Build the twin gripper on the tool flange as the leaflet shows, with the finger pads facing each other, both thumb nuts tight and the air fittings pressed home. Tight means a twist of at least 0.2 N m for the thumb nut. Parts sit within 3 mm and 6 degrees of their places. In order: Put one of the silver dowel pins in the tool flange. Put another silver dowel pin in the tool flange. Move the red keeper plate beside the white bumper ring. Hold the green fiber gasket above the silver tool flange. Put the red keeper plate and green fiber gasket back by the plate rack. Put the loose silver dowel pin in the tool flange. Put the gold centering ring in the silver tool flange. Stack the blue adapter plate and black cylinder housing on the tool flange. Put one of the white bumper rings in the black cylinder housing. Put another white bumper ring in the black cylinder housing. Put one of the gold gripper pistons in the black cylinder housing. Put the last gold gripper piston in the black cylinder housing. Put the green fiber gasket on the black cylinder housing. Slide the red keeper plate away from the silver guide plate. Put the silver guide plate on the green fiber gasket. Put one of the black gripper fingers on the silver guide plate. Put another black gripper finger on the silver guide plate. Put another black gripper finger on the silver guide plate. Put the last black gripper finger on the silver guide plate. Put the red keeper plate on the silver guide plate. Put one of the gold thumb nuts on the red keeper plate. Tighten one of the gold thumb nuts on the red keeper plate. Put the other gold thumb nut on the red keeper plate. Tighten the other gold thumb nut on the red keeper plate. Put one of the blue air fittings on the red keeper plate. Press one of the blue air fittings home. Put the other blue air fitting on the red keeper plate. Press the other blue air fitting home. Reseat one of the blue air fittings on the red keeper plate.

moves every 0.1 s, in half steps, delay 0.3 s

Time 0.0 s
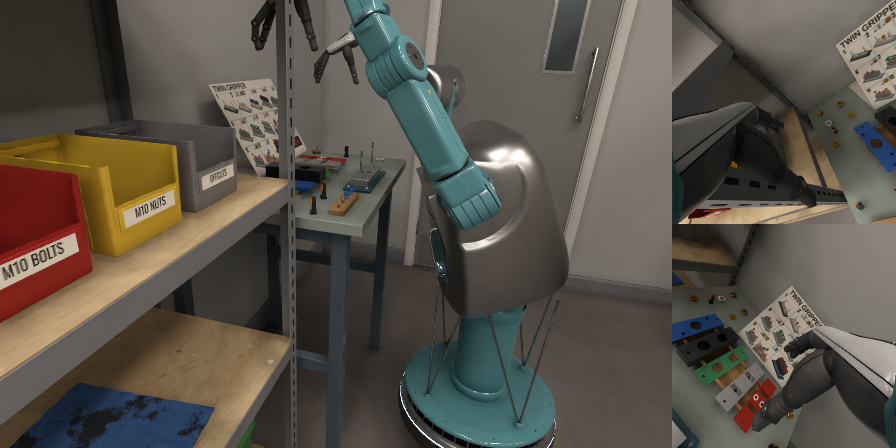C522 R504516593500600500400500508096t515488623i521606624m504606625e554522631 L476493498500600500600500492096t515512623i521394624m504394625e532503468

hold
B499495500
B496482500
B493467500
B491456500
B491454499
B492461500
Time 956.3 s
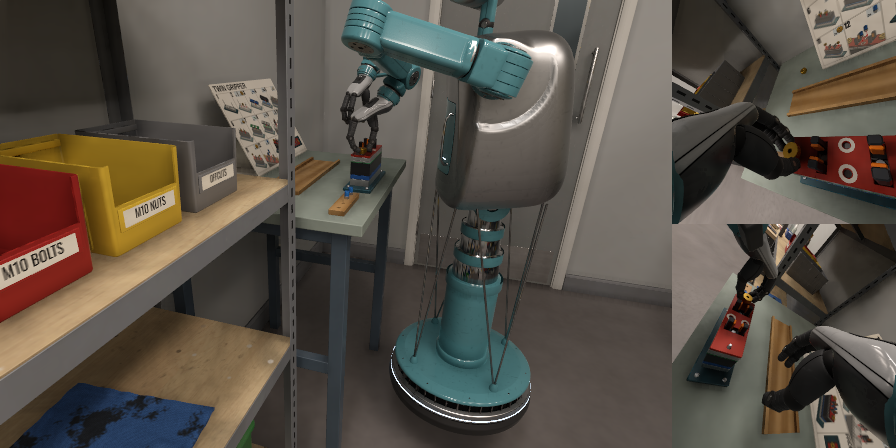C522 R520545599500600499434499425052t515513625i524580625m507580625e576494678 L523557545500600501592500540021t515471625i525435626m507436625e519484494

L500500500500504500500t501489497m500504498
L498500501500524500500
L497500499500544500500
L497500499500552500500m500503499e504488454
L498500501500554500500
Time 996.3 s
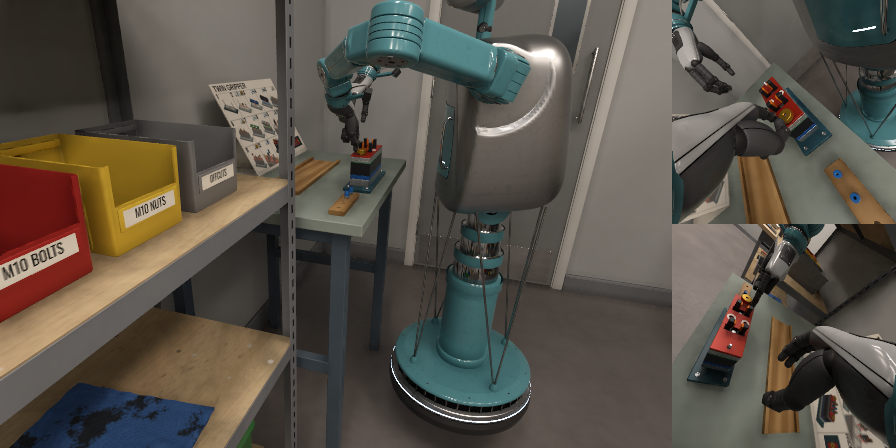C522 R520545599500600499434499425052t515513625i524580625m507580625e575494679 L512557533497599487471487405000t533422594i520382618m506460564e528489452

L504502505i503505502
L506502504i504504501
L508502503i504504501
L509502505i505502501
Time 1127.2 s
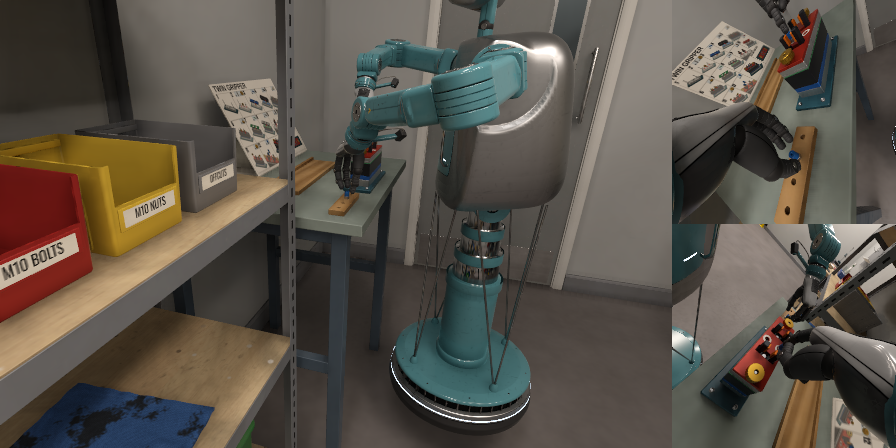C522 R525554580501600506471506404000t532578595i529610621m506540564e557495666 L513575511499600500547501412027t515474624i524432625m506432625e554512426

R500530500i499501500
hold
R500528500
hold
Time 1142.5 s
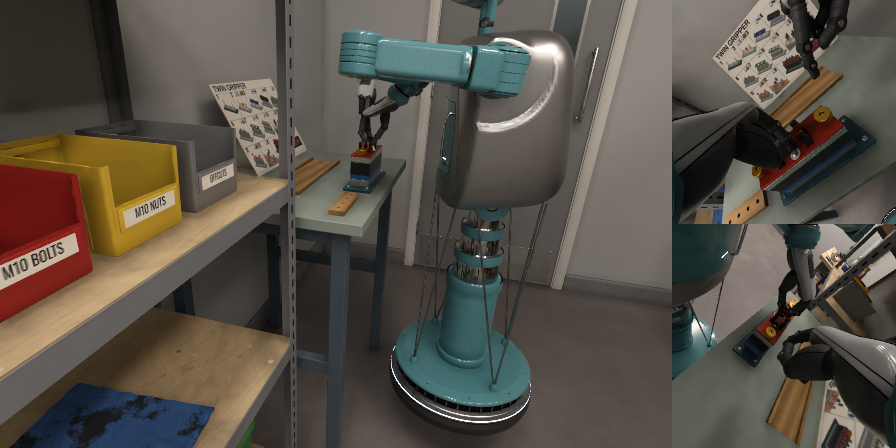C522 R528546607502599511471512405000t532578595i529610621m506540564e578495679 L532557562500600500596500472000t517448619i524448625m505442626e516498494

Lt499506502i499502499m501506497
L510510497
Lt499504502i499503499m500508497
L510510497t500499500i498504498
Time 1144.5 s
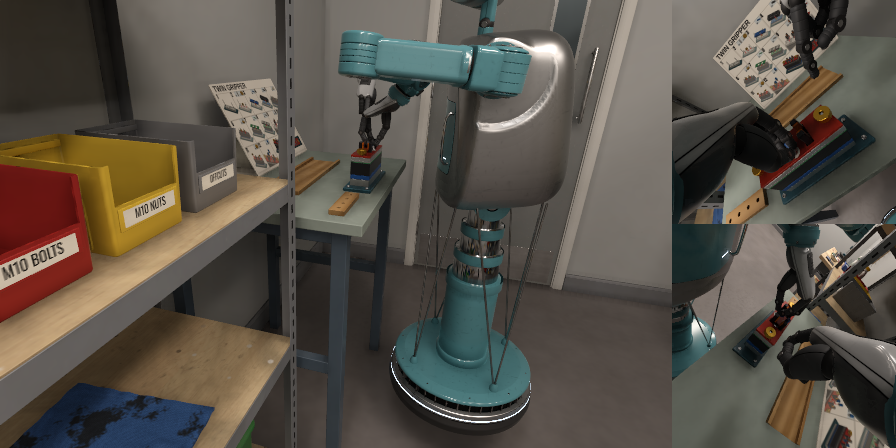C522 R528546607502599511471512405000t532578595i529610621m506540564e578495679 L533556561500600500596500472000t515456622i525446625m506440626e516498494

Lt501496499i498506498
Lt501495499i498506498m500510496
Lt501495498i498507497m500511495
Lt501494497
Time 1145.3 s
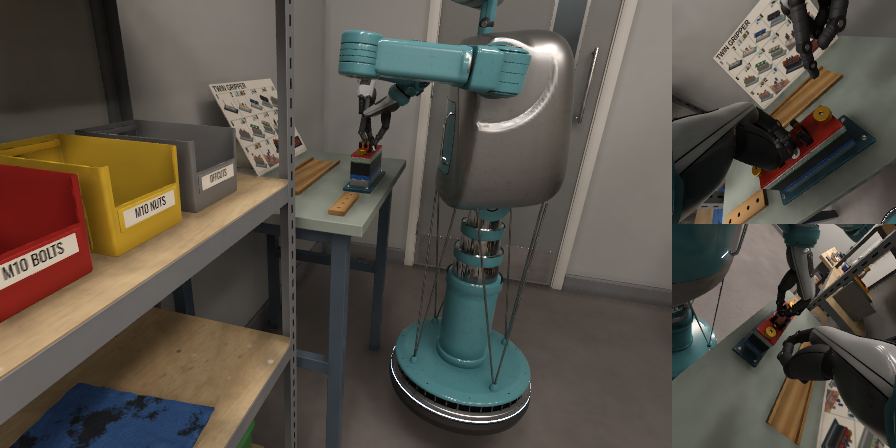C522 R528546607503599511471512405000t532578595i529610621m506540564e578495679 L533556561500600501596500472000t516452621i524447625m506441626e516498494

Lt501498499i498507497m500511495
L510508497
Lt500504502i498504499m500509497
Lt500509504i499501500m500506498
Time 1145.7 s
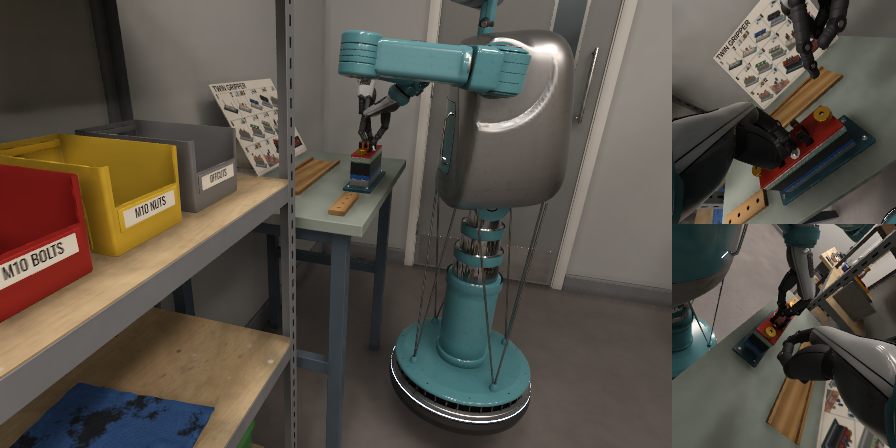C522 R528546607502599511471512405000t532578595i529610621m506540564e578495679 L533556562500600501596500472000t516448619i524447625m506441626e516498494

hold
L510508497
hold
Lt500501500
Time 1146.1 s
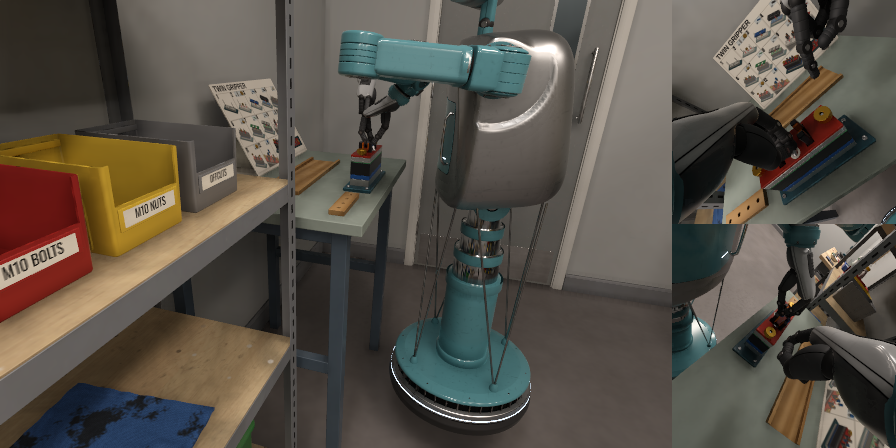C522 R528546607502599511471512405000t532578595i529610621m506540564e578495679 L533556561500600500596500472000t516453621i524447625m506440627e516498494

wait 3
L510508497
hold
hold
L511508499
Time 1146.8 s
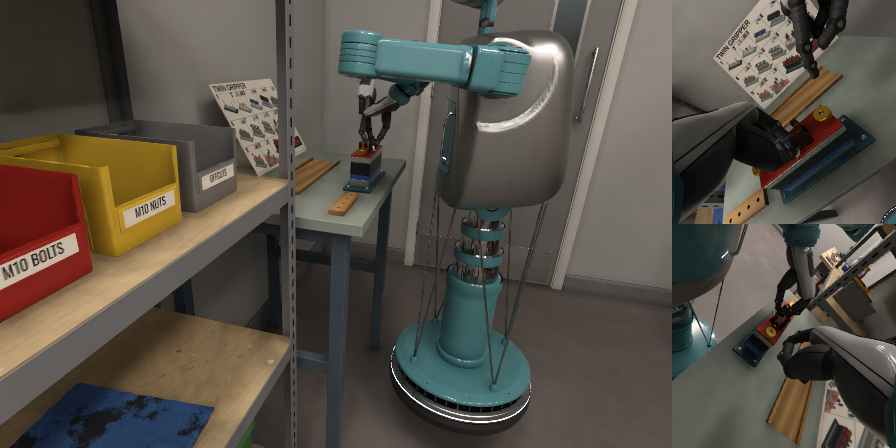C522 R528546607502599511471512405000t532578595i529610621m506540564e578495679 L533556561500600500596500472000t516457623i524447625m506440627e516498494

L513508498
hold
hold
hold
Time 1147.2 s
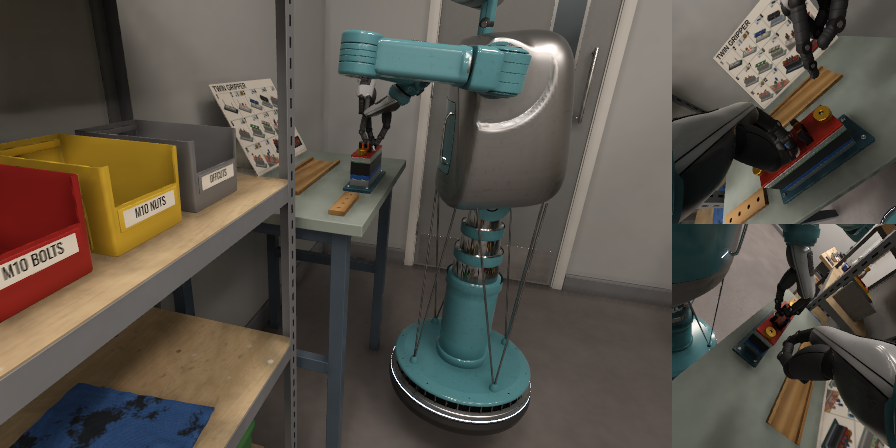C522 R528546607502599511471512405000t532578595i529610621m506540564e578495679 L533556561500600500596500472000t516457623i524446626m506439627e516498494

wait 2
L508510498499502498500
L508510498500502500500
L506510499
L506510499500500500500
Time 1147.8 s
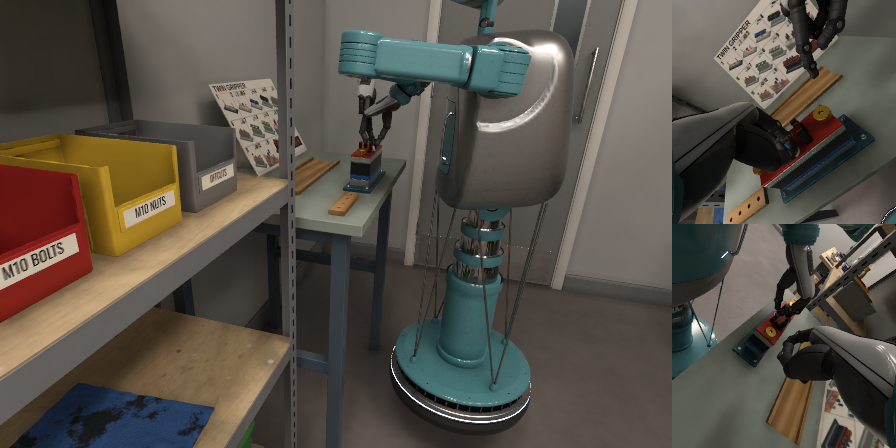C522 R528546607502599511471512405000t532578595i529610621m506540564e578495679 L533556561500600500596500472000t516457623i525446626m506439627e516498495

L506510499
L506510499500502500500t500499500
L504510500t500498500i498503499m500508497
L504510500500502500500t500498499
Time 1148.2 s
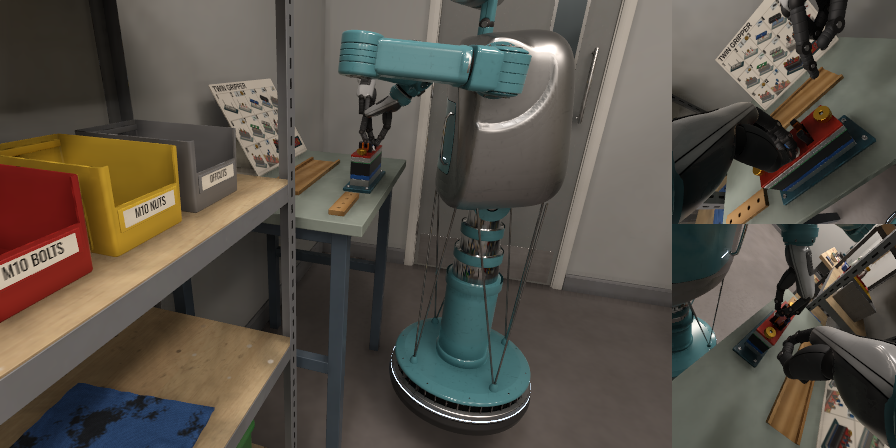C522 R528546607502599511471512405000t532578595i529610621m506540564e578495679 L533556561498600501596503472000t516457623i524446625m506440627e516498495

L504510500498500501500
L504510500498500501500i499502499
hold
L504510498500502500500
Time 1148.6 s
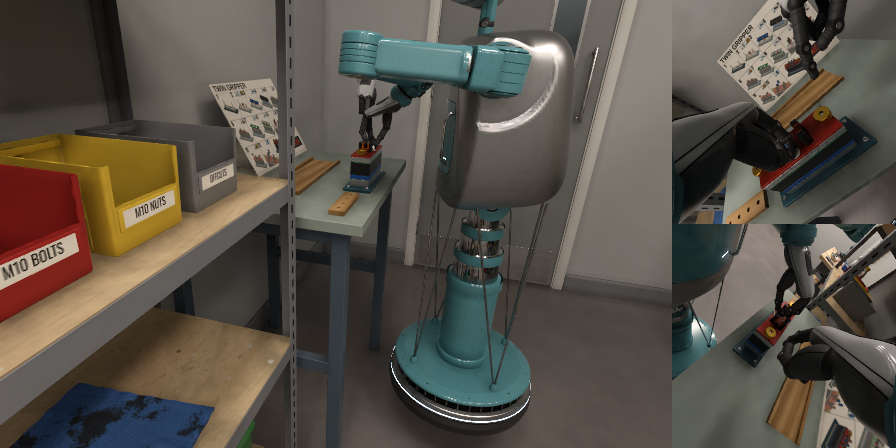C522 R529546607502599511471512405000t532578595i529610621m506540564e578495679 L533556561496600502596504472000t516456623i524447625m506440627e516498495

L502510499501502502500
hold
L502510499500500500500
hold
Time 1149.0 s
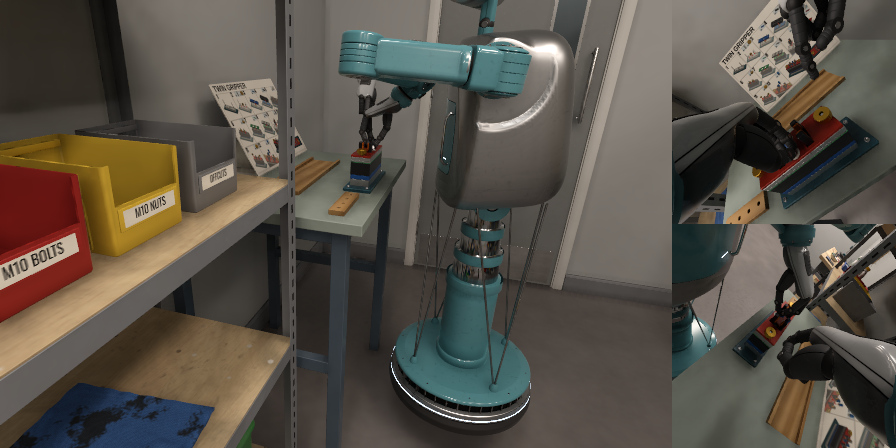C522 R529546607502599511471512405000t532578595i529610621m506540564e578495679 L533557562494600502596506472000t515456622i524448625m506441626e516498496

hold
Lt501500500
L503508496i499500500m500505498
Lt500501501m500504498
L503506496t500501501
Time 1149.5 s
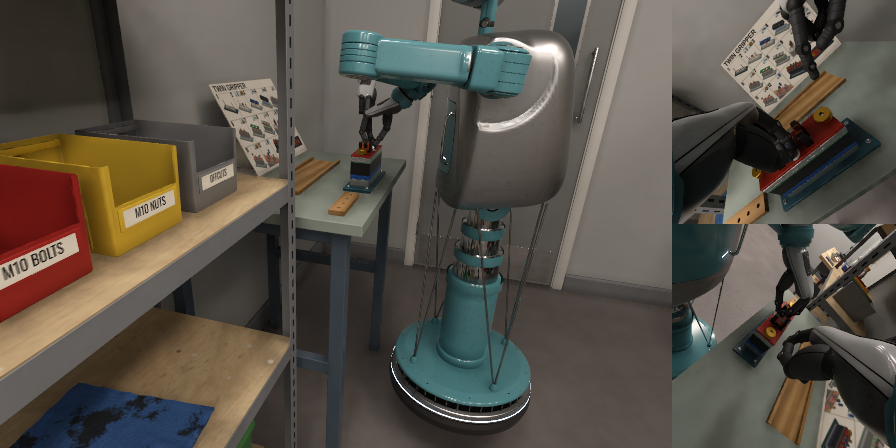C522 R529546607502599511471512405000t532578595i529610621m506540564e578495679 L532557562493600503596508472000t515457622i524448624m506442626e516498496

L500506496
L500504496498500496500t500501500i500500501
hold
L500502496
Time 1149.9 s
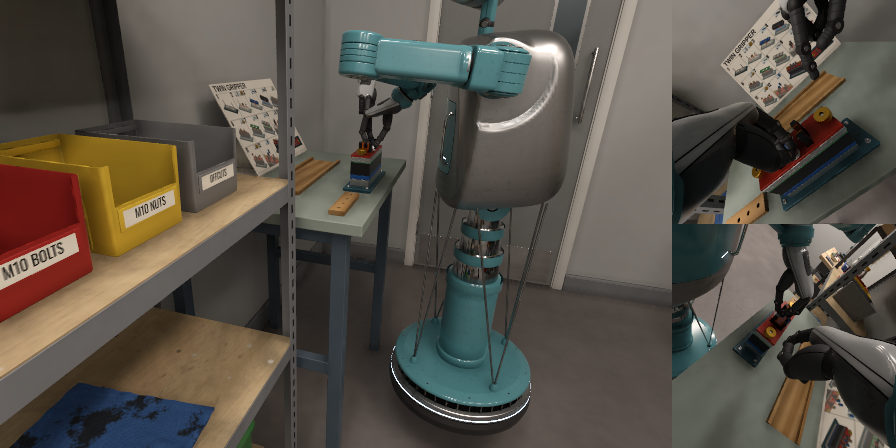C522 R529546607502599511471512405000t532578595i529610621m506540564e578495679 L533557562493600503596508472000t515458623i524448624m506442626e516498496

R500500500 L500502496i500499500
L500500496
hold
L501500497
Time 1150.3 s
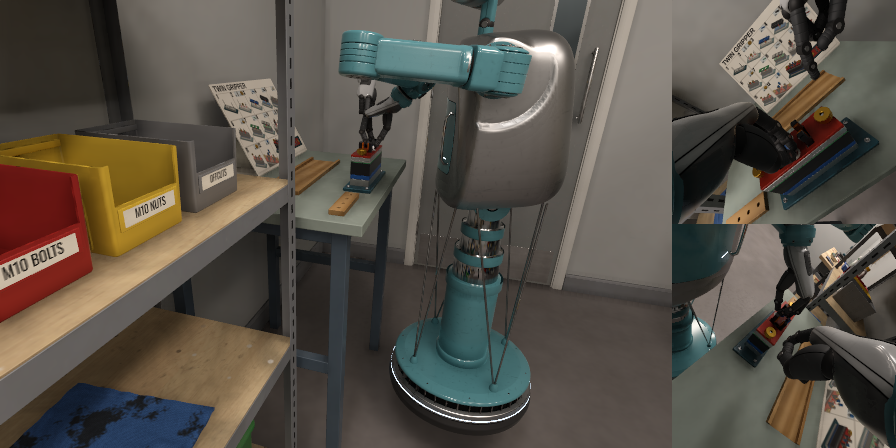C522 R529546607502599511471512405000t532578595i529610621m506540564e578495679 L533556561494600502596506472000t515459623i524448625m506442626e516498495

L499498498
hold
L500498500
hold
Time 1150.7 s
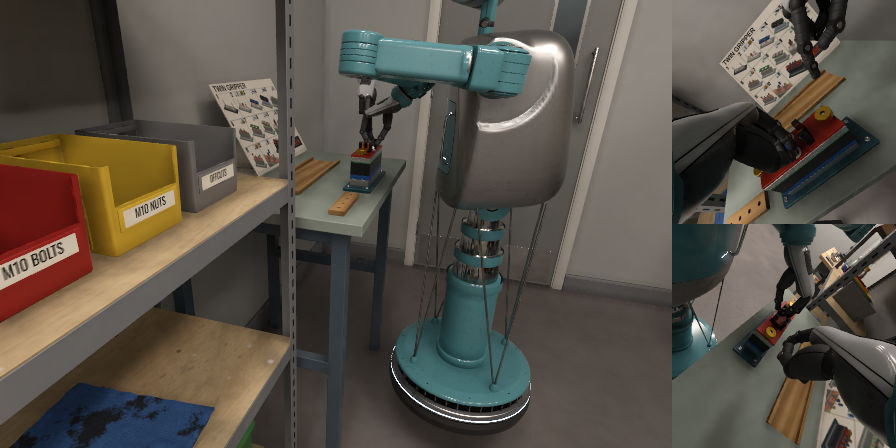C522 R529546607502599511471512405000t532578595i529610621m506540564e578495679 L533556561494600502596506472000t515459623i524447625m506445625e516498495

hold
hold
L500498500
hold
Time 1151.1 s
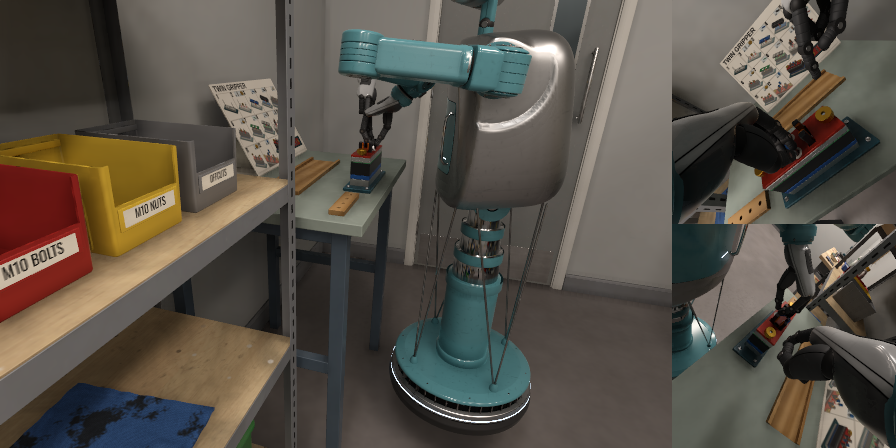C522 R529546607502599511471512405000t532578595i529610621m506540564e578495679 L533556561494600502596506472000t515459623i524447625m506445625e516498495

L500498500
L498498501
L498496501
hold
hold
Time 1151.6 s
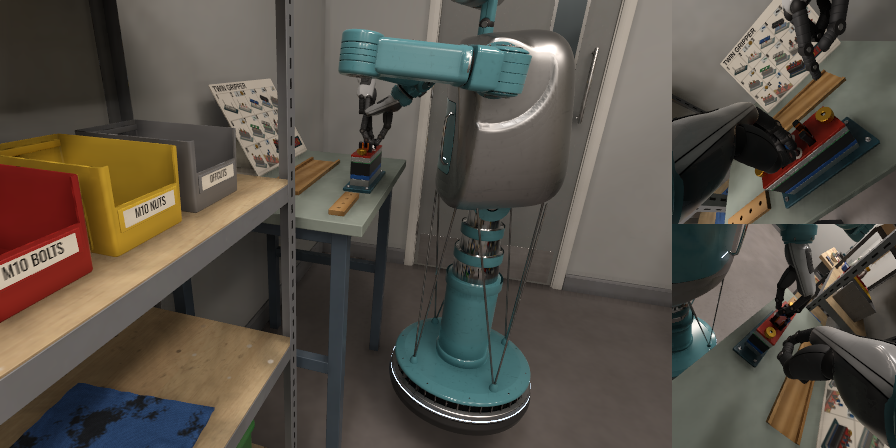C522 R529546607502599511471512405000t532578595i529610621m506540564e578495679 L533555561494600502596506472000t515459623i524447625m506445625e516497495

hold
L500498500
L500496500
L500492500
L500490500
L500490500
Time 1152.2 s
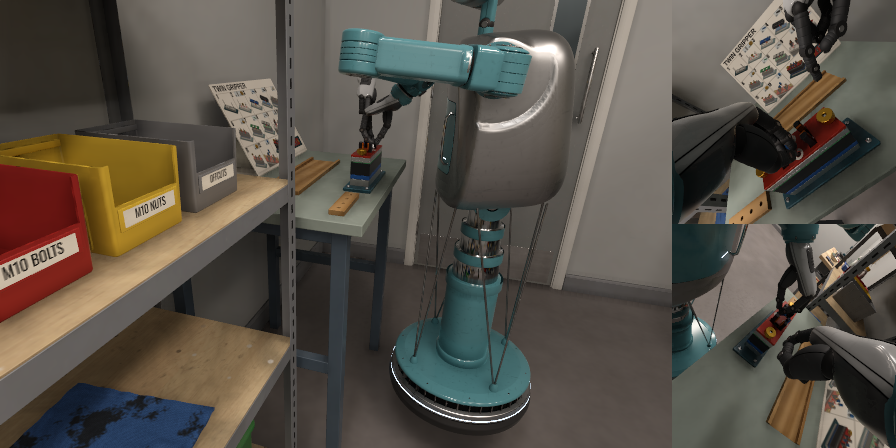C522 R529546607502599511471512405000t532578595i529610621m506540564e578495679 L533555561494600502596506472000t515459623i524447625m506445625e516497495

L500492500
L500492500
L498490501
L499490503
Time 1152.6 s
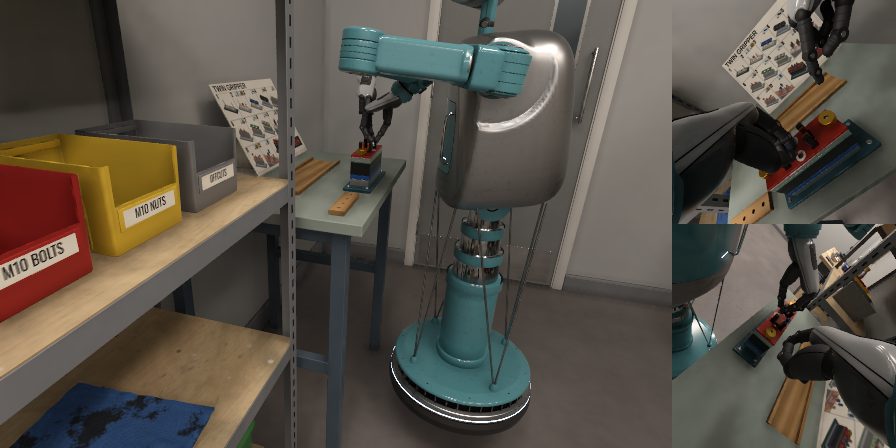C522 R529546607502599511471512405000t532578595i529610621m506540564e578495679 L532553561494600502596506472000t515459623i524447625m506445625e516496495

L498490501
L500490500
L500490500
L500490500
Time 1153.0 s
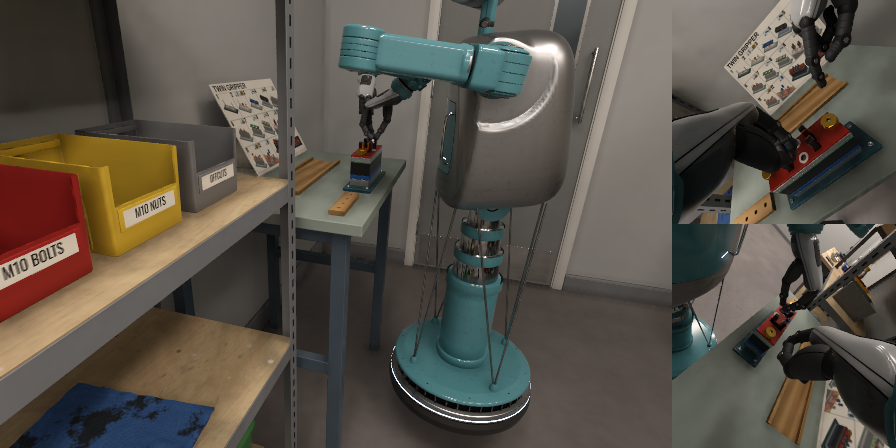C522 R529546607502599511471512405000t532578595i529610621m506540564e578495679 L532551561494600502596506472000t515459623i524447625m506445625e517495494

L500490500
L500492500
L498496501
L498498501
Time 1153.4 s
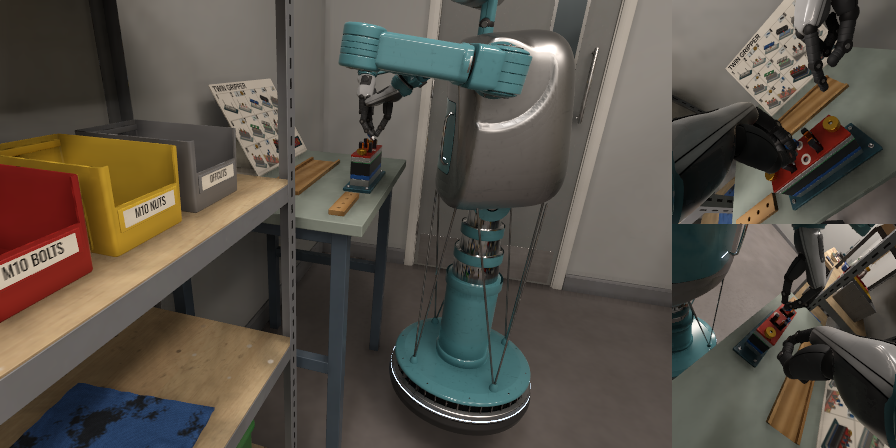C522 R529546607502599511471512405000t532578595i529610621m506540564e578495679 L532549561494600502596506472000t515459623i524447625m506445625e517494494

hold
hold
hold
R498500501 L498500501
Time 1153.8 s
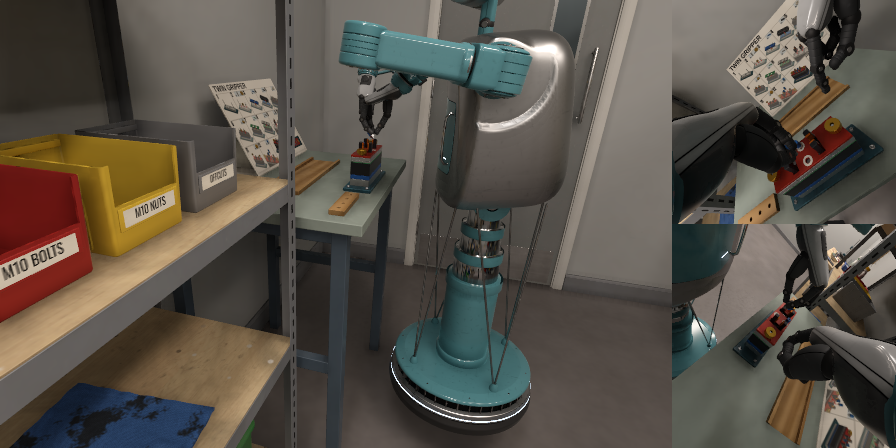C522 R529546607502599511471512405000t532578595i529610621m506540564e578495679 L532548561494600502596506472000t515459623i524447625m506445625e517493494

R496500500 L496500500 B498500500
R494500501 L494500501 B496500500
R492500502 L492500502e502492495 B495500500
R487500502 L489500501 B494500500
R485500501 L485500501 B493500500
R483500502 L483502502 B492500500
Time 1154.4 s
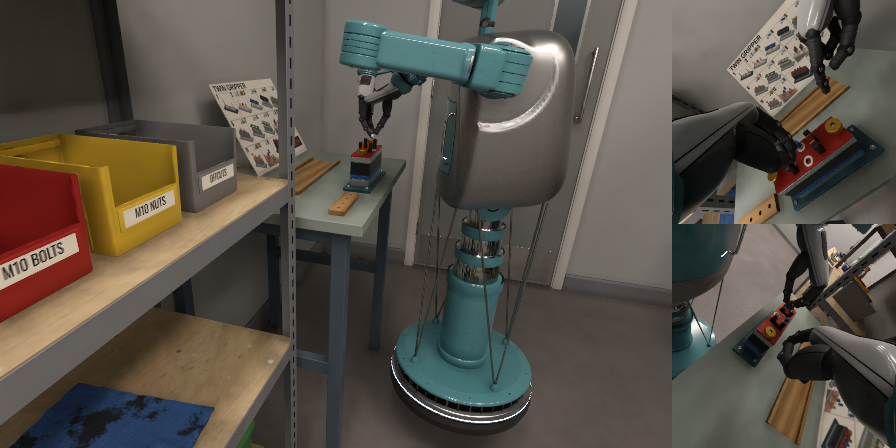C522 R529546607502599511471512405000t532578595i529610621m506540564e578495679 L532548561494600502596506472000t515459623i524447625m506445625e518493493

R481500502 L481500502 B491500500
R479500503 L479500503 B489500500
R478500504 L477500502 B488500500
R475500503 L475500503 B488500500
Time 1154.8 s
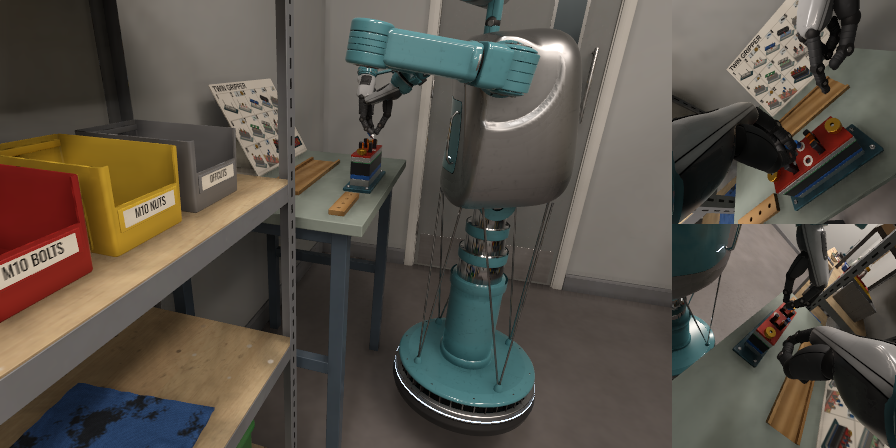C522 R528546607503599511471512405000t532578595i529610621m506540564e579494678 L532548561494600502596506472000t515459623i524447625m506445625e521492491

R473500504 L473500504 B487500500
R471500505 L471500505 B486500500
R470500503 L470498503500500500500 B485500500
R470500503 L469498504 B485500500
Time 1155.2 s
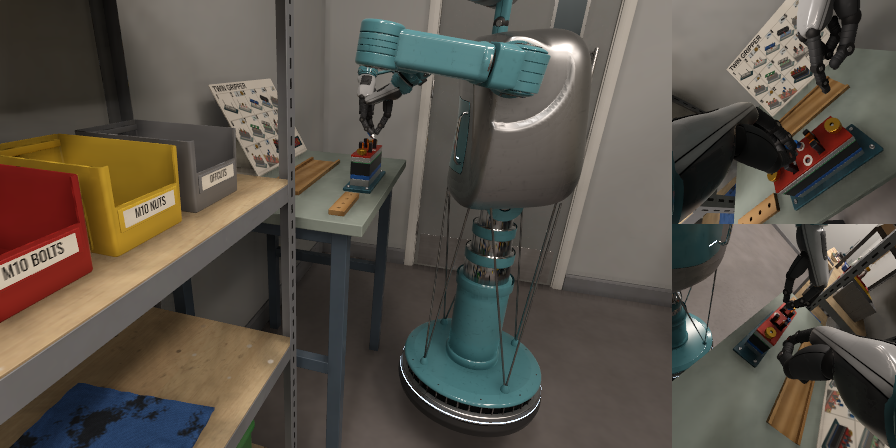C522 R529546607503599511471512405000t532578595i529610621m506540564e582494676 L532548561494600502596506472000t515459623i524447625m506445625e526493488

R469500504 L469500504 B485500500
R467500505 L467500505 B484500500
R467500505 L467500505 B484500500
R469500504 L469498504 B484500500
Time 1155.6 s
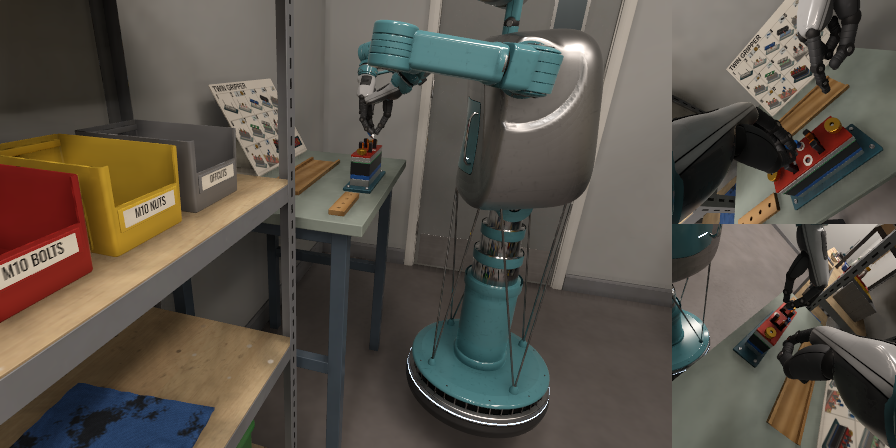C522 R529546607503599511471512405000t532578595i529610621m506540564e584495673 L532548561495600502596506472000t515459623i524447625m506445625e532493485

R467500505 L469500504 B484500500
R467500505 L467500505e500496496 B484500500
R469498504e480494485 L469500504 B484500500
R469500504 L468500502 B484500500
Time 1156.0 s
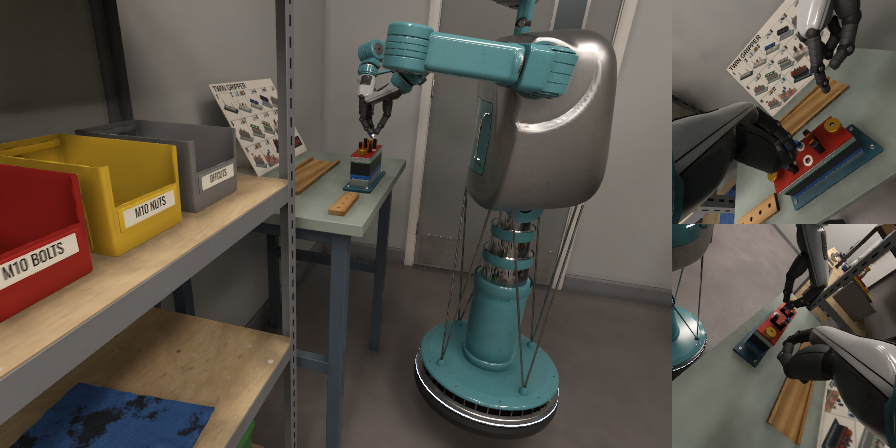C522 R529546607503599511472512405000t532578595i529610621m506540564e587495669 L532547561495600502596506472000t515459623i524447625m506445625e540494482

R469500504 L469500504 B485500500
R470498503 L471498505 B486500500
R473500504 L473500504 B486500500
R473502504 L473500504 B487500500
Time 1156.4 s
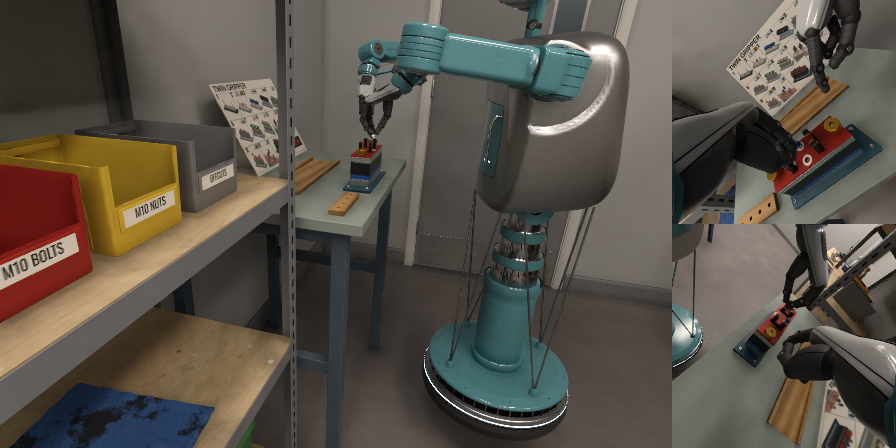C522 R529546607503599511471512405000t532578595i529610621m506540564e591495664 L532548561495600502596506472000t515459623i524447625m506445625e548495480

R475500503 L475500503e501496502 B488500500
R477500502 L477500502 B489500500
R479500503 L479500501 B489500500
R481500502 L481500502 B490500500
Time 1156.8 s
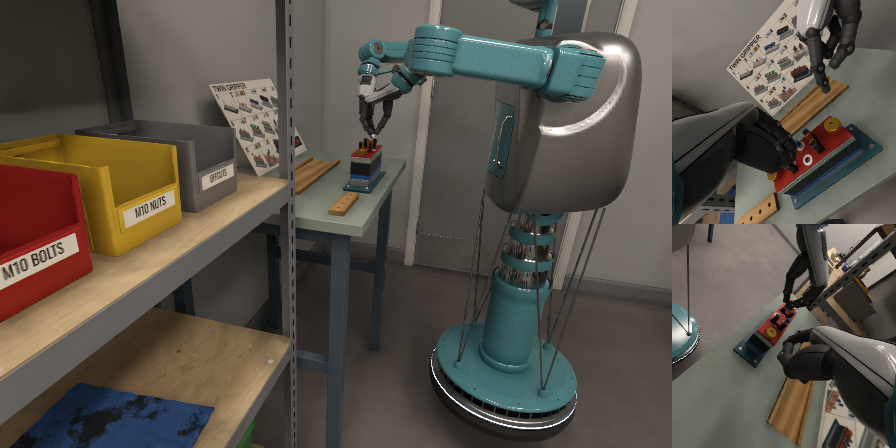C522 R529546607503599511471511405000t532578595i529610621m506540564e593495661 L532547561495600502596506472000t515459623i524447625m506445625e553495480

R485500501 L486500502 B492500500
R487500502 L487500502 B494500500
R487502502 L487502502 B495500500
R490500503 L492500502 B496500500
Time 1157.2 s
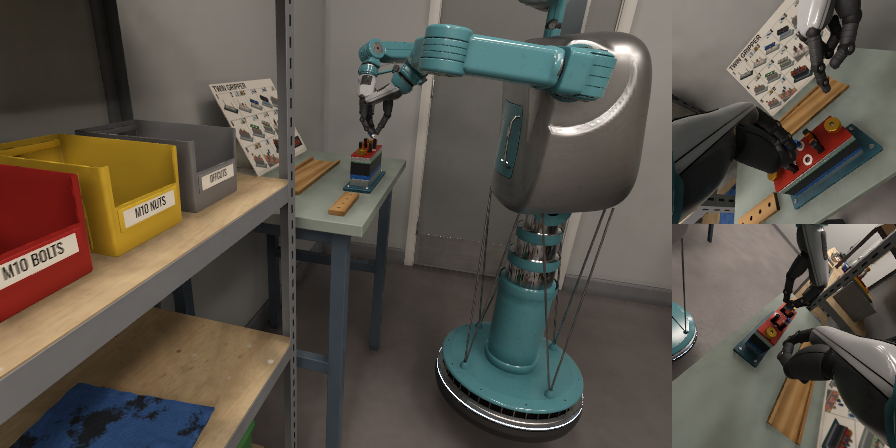C522 R529546607502599511471512405000t532578595i529610621m506540564e595496657 L533547561495600502596506472000t515459623i524447625m506445625e558495480

R496500500 L494500501 B497500500
R498500501
R498500501
hold
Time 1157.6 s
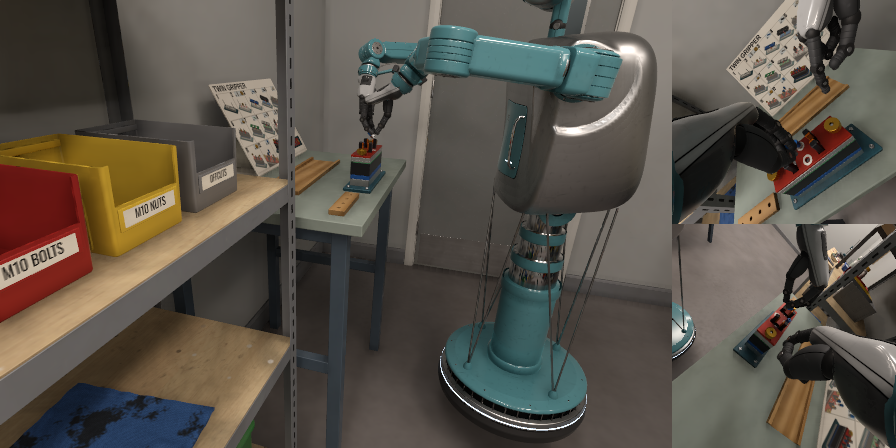C522 R529546607503599511472512405000t532578595i529610621m506540564e595496656 L533547561495600502596506472000t515459623i524447625m506445625e560495480

hold
R500500500
hold
hold
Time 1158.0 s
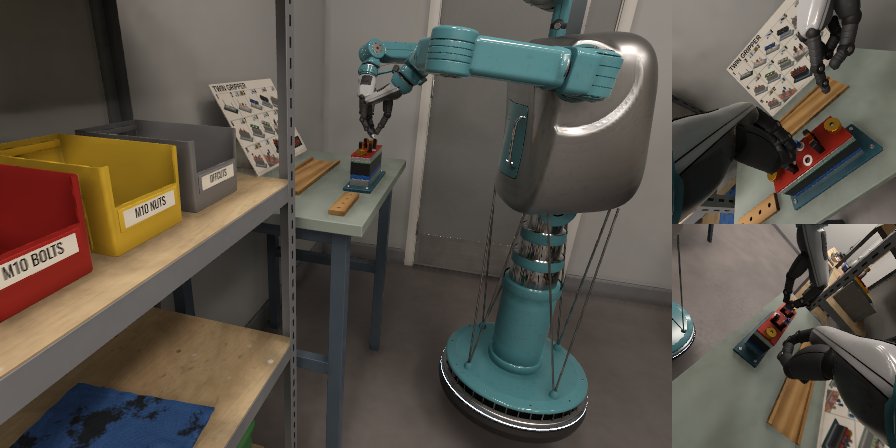C522 R529546607502599511471512405000t532578595i529610621m506540564e595496656 L532548561495600502596506472000t515459623i524447625m506445625e560495480

L500500500501500502500
L502500499503500505500
L504500498503500510500
L504500498503500512500
L504500500504500513500
L504502500504500513500
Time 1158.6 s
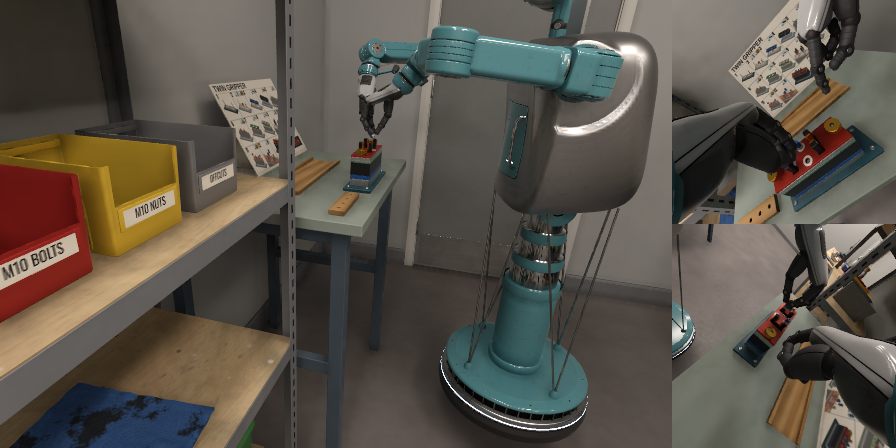C522 R529546607502599511471512405000t532578595i529610621m506540564e595496656 L532548561492600503596509472000t515459623i524447625m506445625e560495479

L506502499504500513500
L506500499502500514500
L504500500502500514500
L504500500504502513500
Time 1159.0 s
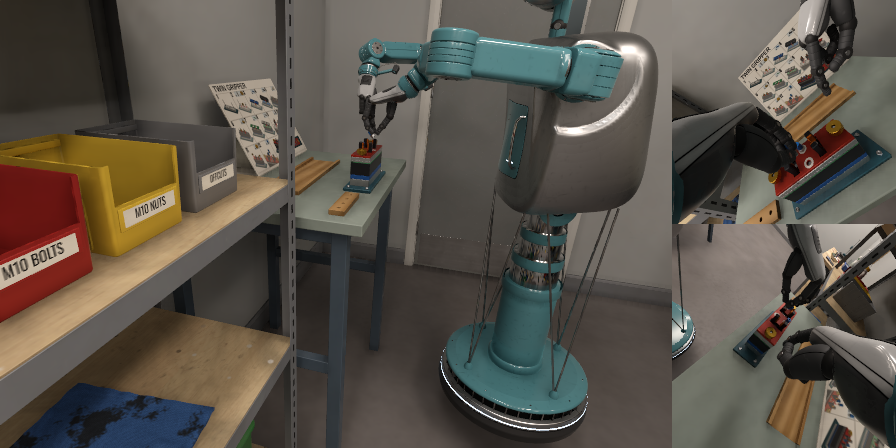C522 R529546607502599511471512405000t532578595i529610621m506540564e595496656 L533548561480598506594521472000t515459623i524447625m506445625e560497478

L506502499504502513500
L504502498504500513500
L504500500504500513500e499500503
L504500500504500513500
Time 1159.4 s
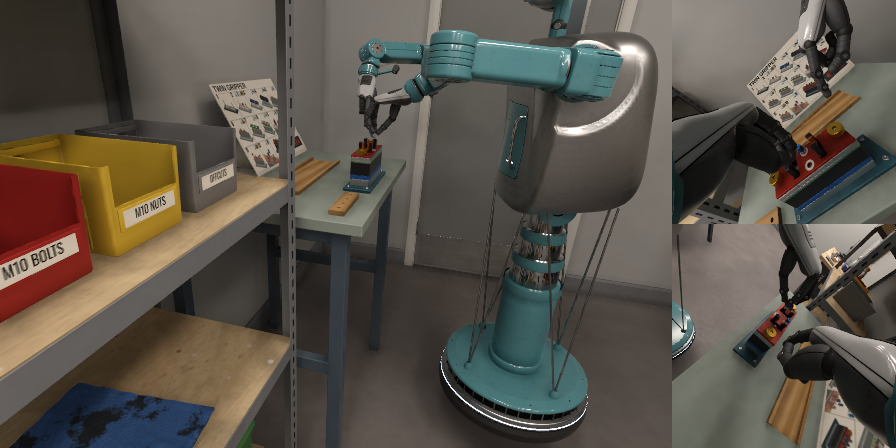C522 R529546607502599511471512405000t532578595i529610621m506540564e595496656 L534548561471595509591530472000t515459623i524447625m506445625e560498478

L504502500504500513500
L506502499504500513500
L506502499504500513500
R500500500 L504502500504500513500
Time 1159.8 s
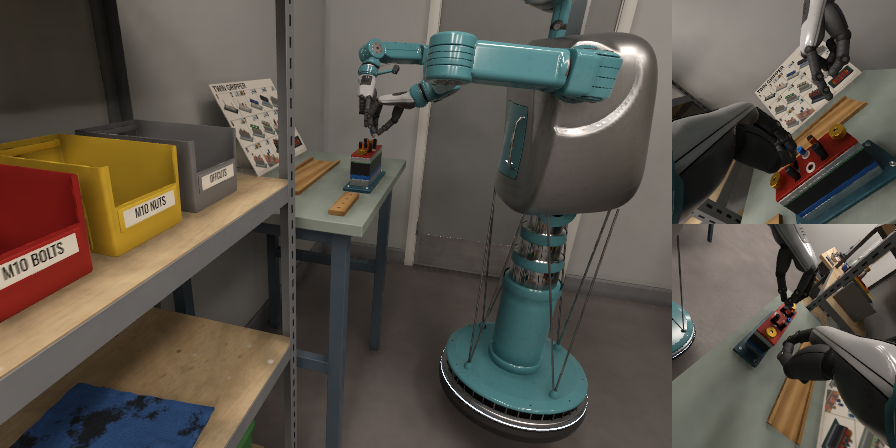C522 R529546607502599511471512405000t532578595i529610621m506540564e595496656 L534547561462592512588540474000t515459623i524447625m506445625e560498478

L502504499502500514500
L504502498502500514500
L504502500504500513500
L504502500504500513500
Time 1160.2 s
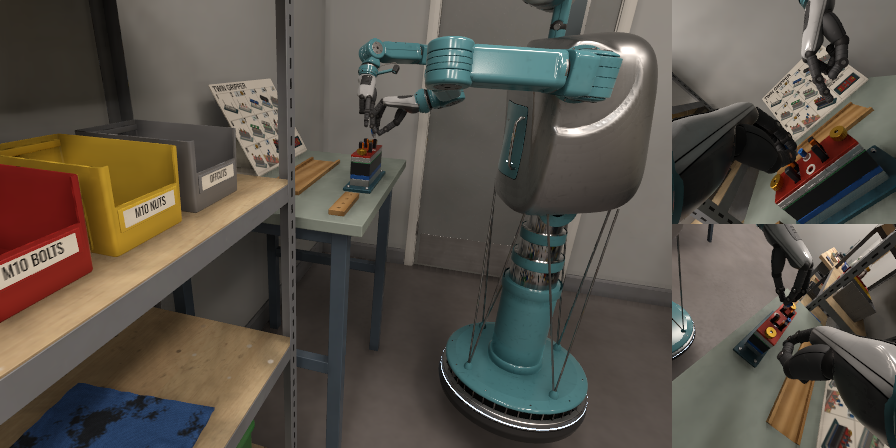C522 R529546607502599511471512405000t532578595i529610621m506540564e595496656 L535548561452587515583550475000t515459623i524447625m506445625e560501479

L502504499504500513500
L502504499503500512500e501504506
L504502500503500510500
L504500500502500508500
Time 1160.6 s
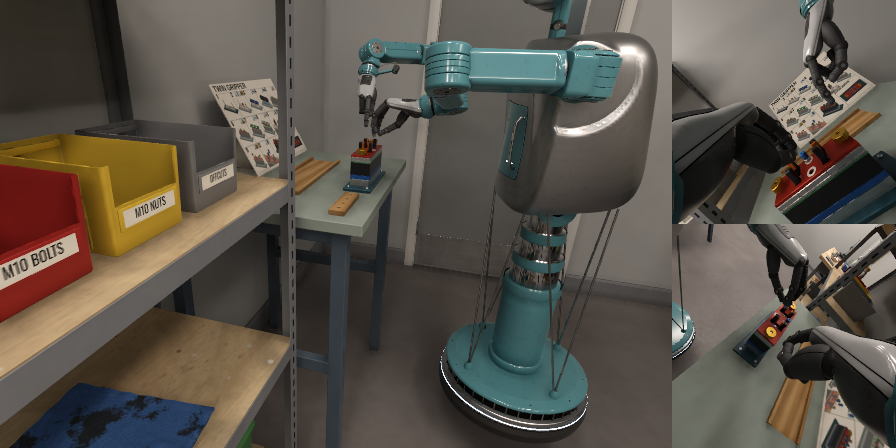C522 R529546607502599511471512405000t532578595i529610621m506540564e595496656 L536548561444581517577559476000t515459623i524447625m506445625e560503480

hold
hold
hold
L500502500501500502500
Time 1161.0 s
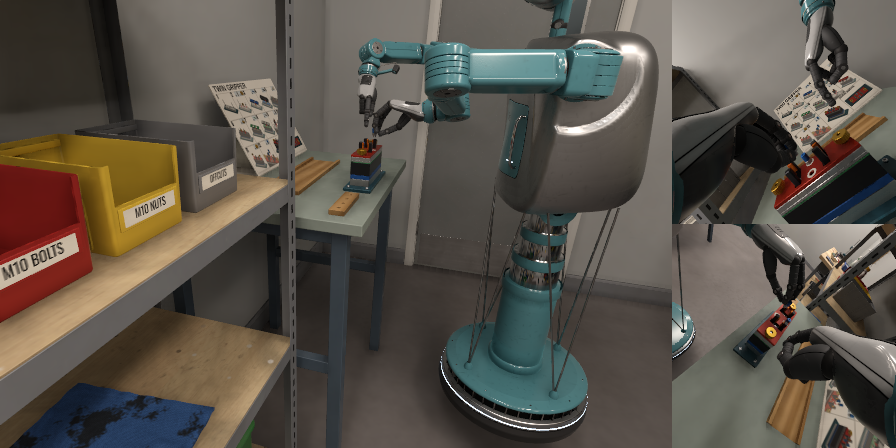C522 R529546607502599511471512405000t532578595i529610621m506540564e595496656 L536548561438576519573565477000t515459623i524447625m506445625e560504481

L500506500
L500508500
L500508500501500502500
L500510500502500504500
L499512498
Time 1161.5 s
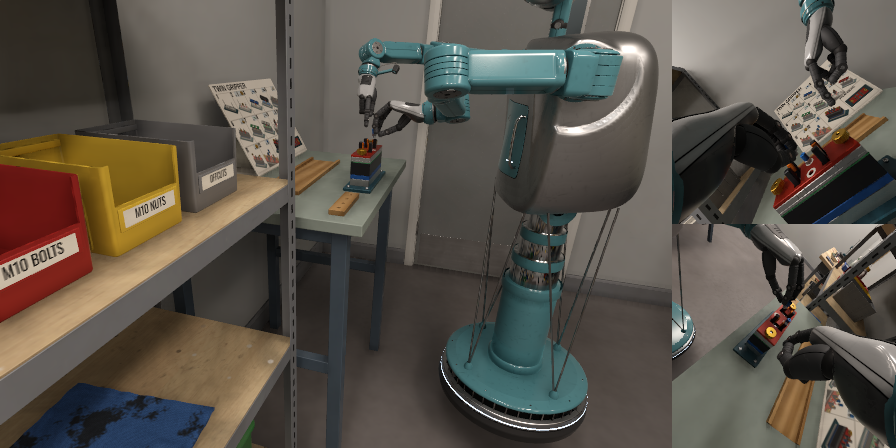C522 R529546607502599511471512405000t532578595i529610621m506540564e595496656 L536549561438576519572565477000t515459623i524447625m506445625e560505481

L499510498501500502500
L500510500502500504500
L502510499
L502510499499500503500
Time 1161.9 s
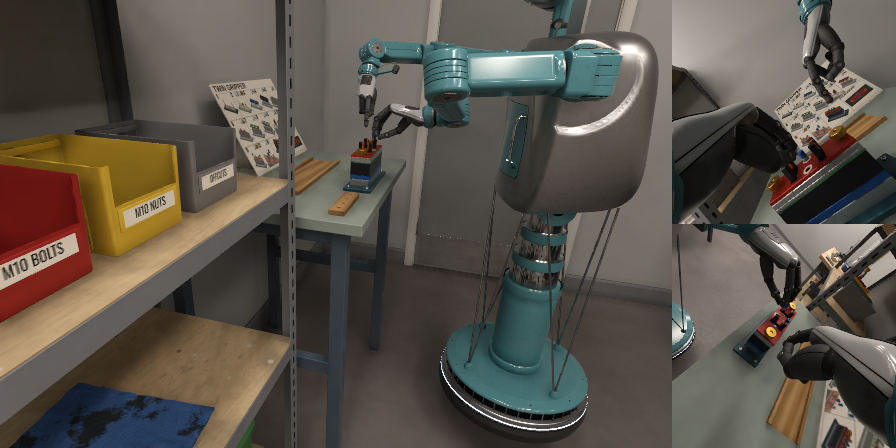C522 R529546607502599511471512405000t532578595i529610621m506540564e595496656 L536551561436575519571566478000t515459623i524447625m506445625e560507482

L500512500499500503500
L500512500502500504500e498502505
L500510500
L500508500501500502500
